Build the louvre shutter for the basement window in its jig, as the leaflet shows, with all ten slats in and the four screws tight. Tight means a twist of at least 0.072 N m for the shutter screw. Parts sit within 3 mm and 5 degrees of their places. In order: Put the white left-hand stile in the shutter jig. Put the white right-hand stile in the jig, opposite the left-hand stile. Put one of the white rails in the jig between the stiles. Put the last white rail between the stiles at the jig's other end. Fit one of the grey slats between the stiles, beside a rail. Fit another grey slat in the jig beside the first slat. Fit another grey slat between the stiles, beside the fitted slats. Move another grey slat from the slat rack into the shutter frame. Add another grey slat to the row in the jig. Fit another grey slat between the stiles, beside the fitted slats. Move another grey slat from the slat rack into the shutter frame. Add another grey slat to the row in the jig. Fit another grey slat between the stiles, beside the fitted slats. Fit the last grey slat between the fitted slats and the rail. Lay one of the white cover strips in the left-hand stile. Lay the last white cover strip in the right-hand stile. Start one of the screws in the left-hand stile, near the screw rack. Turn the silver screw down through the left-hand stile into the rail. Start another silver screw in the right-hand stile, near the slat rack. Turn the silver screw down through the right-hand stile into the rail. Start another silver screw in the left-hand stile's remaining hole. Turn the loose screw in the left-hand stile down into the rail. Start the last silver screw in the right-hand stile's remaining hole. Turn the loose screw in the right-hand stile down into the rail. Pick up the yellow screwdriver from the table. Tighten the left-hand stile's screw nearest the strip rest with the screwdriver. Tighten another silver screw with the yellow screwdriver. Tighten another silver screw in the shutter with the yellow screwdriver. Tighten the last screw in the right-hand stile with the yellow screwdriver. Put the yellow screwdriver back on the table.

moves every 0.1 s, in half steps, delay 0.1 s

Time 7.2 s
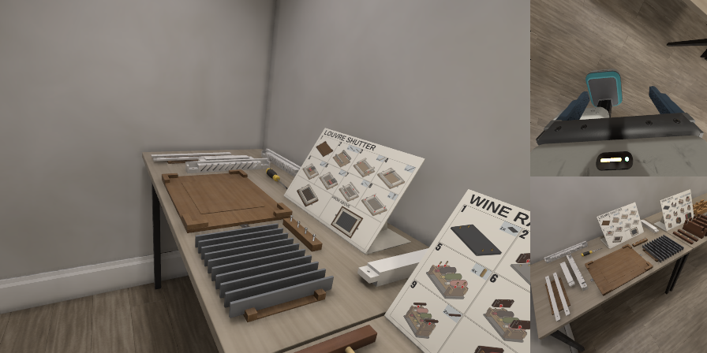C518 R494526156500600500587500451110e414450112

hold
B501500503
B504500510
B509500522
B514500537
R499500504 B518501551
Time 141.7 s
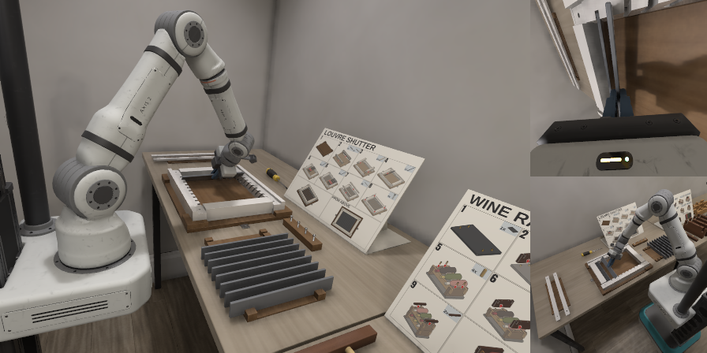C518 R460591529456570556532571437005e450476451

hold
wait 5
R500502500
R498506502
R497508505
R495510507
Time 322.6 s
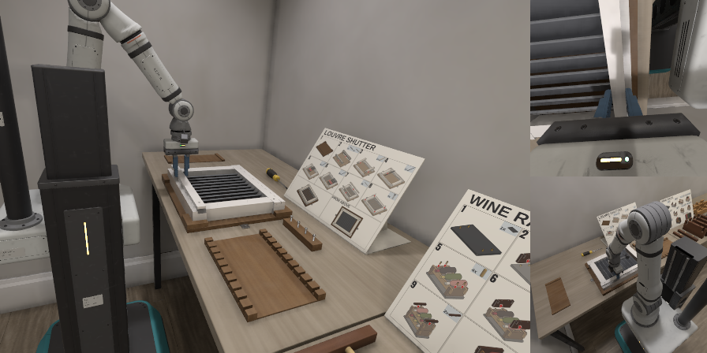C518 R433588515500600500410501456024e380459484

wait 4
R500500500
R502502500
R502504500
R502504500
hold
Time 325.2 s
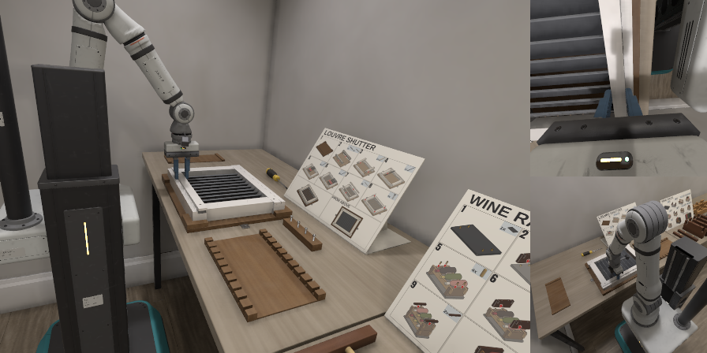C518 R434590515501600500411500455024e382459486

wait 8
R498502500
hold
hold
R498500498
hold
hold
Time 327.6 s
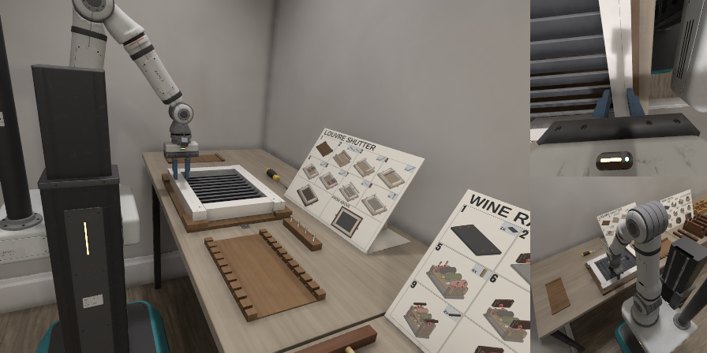C518 R433590514501600500411501455034e382459486

hold
hold
hold
hold
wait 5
R500484498
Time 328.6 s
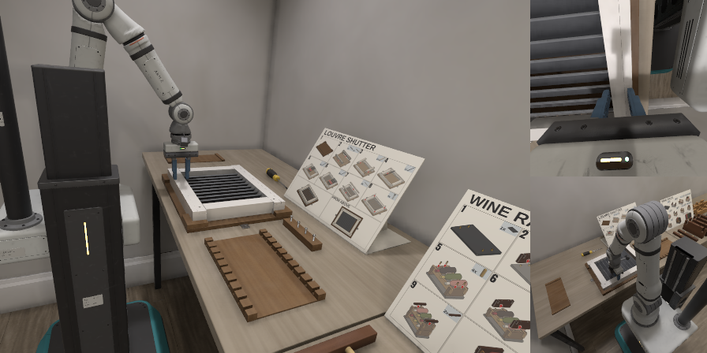C518 R433590515501600500411501455031e382459486

R502466498
R506448497500498500500
R513442494500492500493
R528450487498484500500
R543464480498474500500
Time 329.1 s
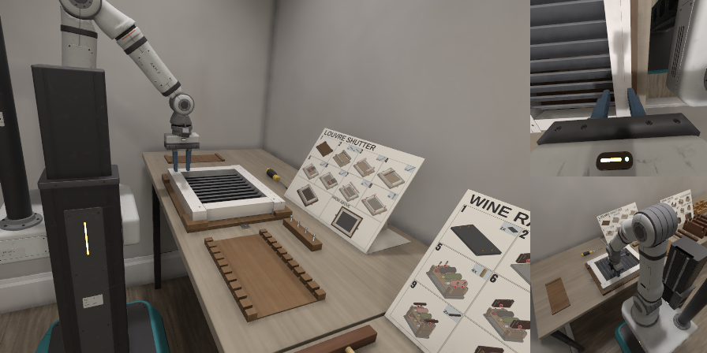C518 R434581514501600501412501453031e375459481

R557476478500468500500
R562482473500464500500
R562484471500464500500
R564484470500464500500
R564484470498462500500
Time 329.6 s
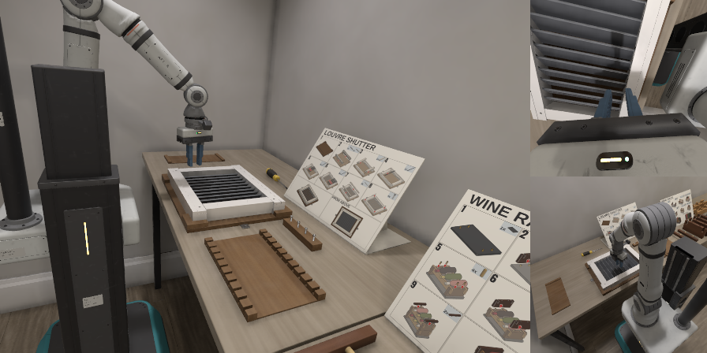C518 R448574507500600501428501431024e379459482

R565486468498462500500
R569492467500462500500
R573498464500464498500
R576502462500464498500
R580506461500464498500
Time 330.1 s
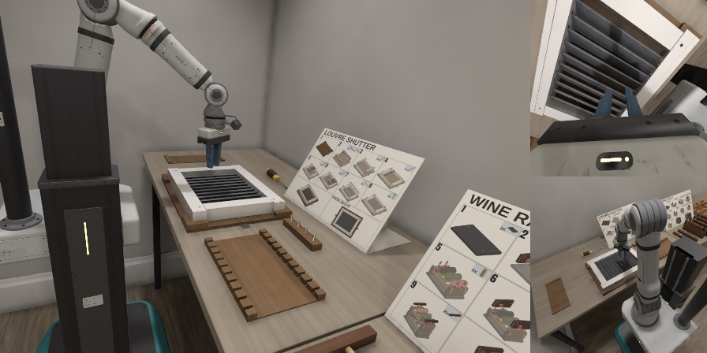C518 R464571499500600501452501412024e391461483

R584510460500462500500
R586514458498462500500
R586514458498464498500
R586514458500464498500
R584512458500464498500
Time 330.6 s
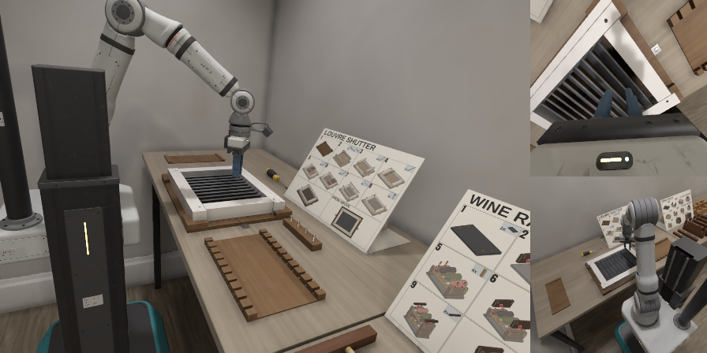C518 R487574487499600500487500401024e409466482

R584514458500462498500
R584512458500462498500
R586512458500464498500
R586512460500464500500
R584514460500464500500
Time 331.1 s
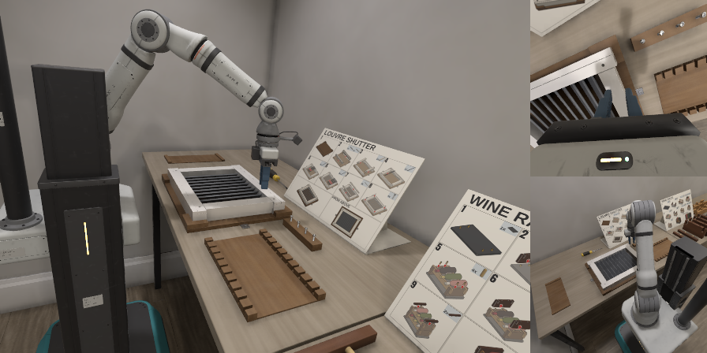C518 R509577476500600501520501402024e427476478

R577524464500468498500
R565536468500476498500
R547548477500486498500
R532554484500494498500
R519548491
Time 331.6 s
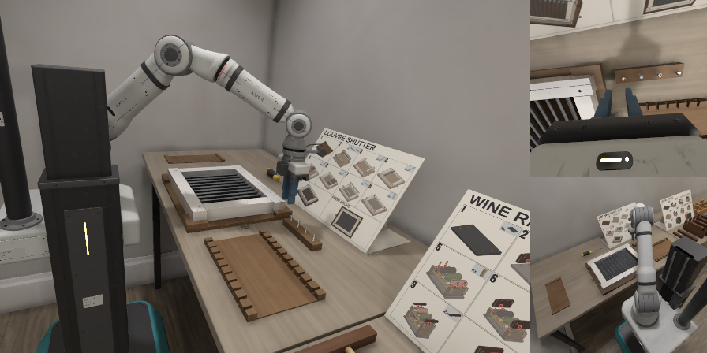C518 R527585467499600501543501410024e443489474

R513536494
R506520497
hold
hold
hold
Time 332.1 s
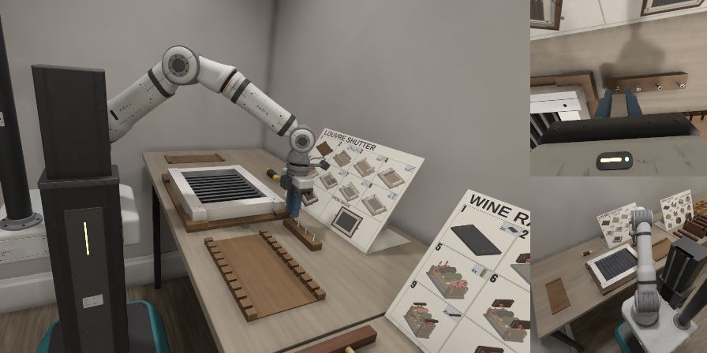C518 R530593465500600501544501410024e447494473

hold
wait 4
R500502502500498500494
hold
R500506502
R500506502
